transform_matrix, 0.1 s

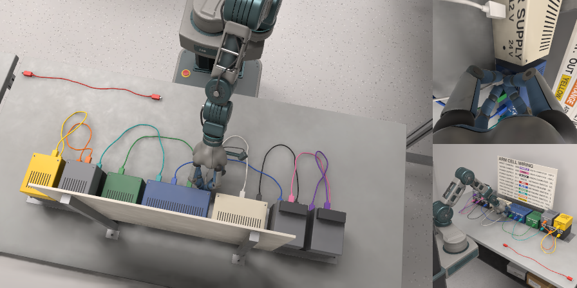R 652 81 59, 68 -3 -74, 49 -73 48, 9, tips 0 -20 155, 9 0 151, 0 8 151, -19 0 155. Base. Camera 927 152 1248, -33 -5 -94, -17 98 1
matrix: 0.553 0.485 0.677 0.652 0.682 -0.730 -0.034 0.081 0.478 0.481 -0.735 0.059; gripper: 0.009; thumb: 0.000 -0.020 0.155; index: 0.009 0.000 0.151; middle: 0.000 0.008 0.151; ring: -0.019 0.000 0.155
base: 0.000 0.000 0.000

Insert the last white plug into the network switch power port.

matrix: 0.547 0.478 0.688 0.658 0.683 -0.730 -0.035 0.080 0.485 0.489 -0.725 0.060; gripper: 0.000; thumb: 0.000 0.001 0.143; index: -0.012 0.000 0.134; middle: 0.000 -0.013 0.134; ring: 0.014 0.000 0.132
